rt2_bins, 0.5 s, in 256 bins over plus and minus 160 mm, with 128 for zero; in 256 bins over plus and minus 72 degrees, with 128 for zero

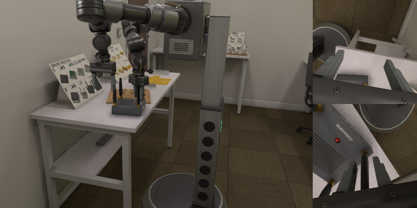R 289 91 120, 0 0 -100, -93 36 0, 32. L 370 349 236, 0 0 -100, 100 0 0, 80. Base. Camera -197 1456 596, 25 -91 -34, -96 -28 2

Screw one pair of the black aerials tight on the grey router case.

0 128 128 146 128 128 128 177 128 128 128 128 128 128 70 128 128 128
